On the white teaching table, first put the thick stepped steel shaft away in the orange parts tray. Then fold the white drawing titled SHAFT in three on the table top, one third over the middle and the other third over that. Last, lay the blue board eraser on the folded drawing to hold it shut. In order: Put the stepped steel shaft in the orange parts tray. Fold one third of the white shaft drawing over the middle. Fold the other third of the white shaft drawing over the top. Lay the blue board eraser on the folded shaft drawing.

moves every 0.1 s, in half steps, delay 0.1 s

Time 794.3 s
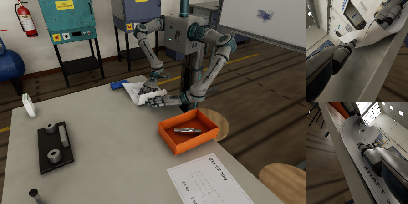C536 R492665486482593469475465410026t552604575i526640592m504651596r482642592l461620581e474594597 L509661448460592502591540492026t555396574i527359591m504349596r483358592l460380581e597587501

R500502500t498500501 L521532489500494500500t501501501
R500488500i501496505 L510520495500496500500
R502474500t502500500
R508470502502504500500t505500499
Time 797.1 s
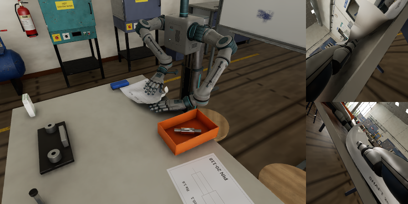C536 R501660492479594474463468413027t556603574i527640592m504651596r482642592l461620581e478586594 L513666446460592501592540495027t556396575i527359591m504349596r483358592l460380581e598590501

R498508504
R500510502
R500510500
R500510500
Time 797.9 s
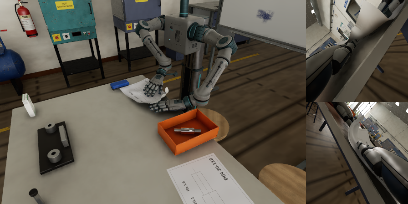C536 R500664493479594474463468413027t556604574i527640592m504651596r482642592l461620581e478588594 L513666446460592501592540495027t556396575i527359591m504349596r483358592l460380581e598590501

R500512500
R500512500
R500512500
R500500500500500500500t500500501
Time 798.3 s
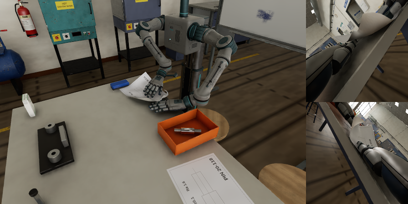C536 R500665493478594474463467413027t556604574i526641591m504651596r482642592l461620581e478589594 L513666446460592501592540495027t556396575i527359591m504349596r483358592l460380581e598590501

hold
Ri501498501
hold
Rt500499501
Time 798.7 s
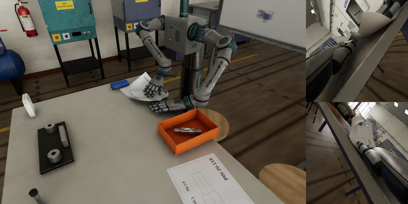C536 R500665493478594473463467413027t556604574i527641591m504651596r482642592l461620581e478589594 L513666446460592501592540495027t556396575i527359591m504349596r483358592l460380581e598590501

Ri500499501
Rt500500501
Ri500499502
Ri500498503
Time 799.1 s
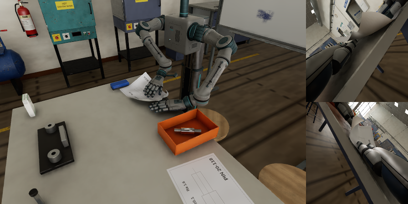C536 R500665493478594473463467413027t556604574i527640591m504651596r482642592l461620581e478589594 L513666446460592501592540495027t556396575i527359591m504349596r483358592l460380581e598590501

Rt501500500i500499502
Rt500500501
hold
hold
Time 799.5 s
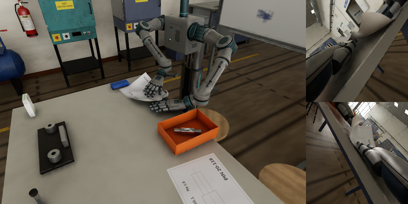C536 R500665493478594473463467413027t556604575i527640592m504651596r482642592l461620581e478589594 L513666446460592501592540495027t556396575i527359591m504349596r483358592l460380581e598590501

hold
Rt501500500
hold
hold
Rt502499500i500498502
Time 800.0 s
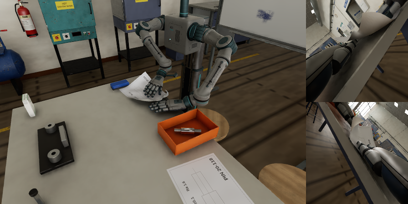C536 R500665493478594473463467413027t556604575i527640592m504651596r482642592l461620581e478589594 L513666446460592501592540495027t556396575i527359591m504349596r483358592l460380581e598590501

Rt501500500
hold
hold
Rt501500500
Rt499500500
